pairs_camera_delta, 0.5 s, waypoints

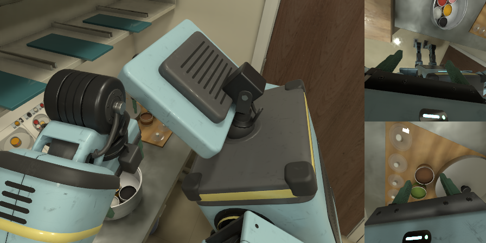R -158 -52 1071, -4 78 62, -98 8 -16, 72. L -108 109 459, 2 64 77, 33 -73 60, 110. Base. Camera 1582, 4 -78 -63

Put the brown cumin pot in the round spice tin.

R: position x=+2 y=+5 z=+12 rotation rx=+0.1 ry=+0.8 rz=+0.7 | L: position x=+0 y=+0 z=+0 | base forward=+0 left=+0 turn_left=+0.0
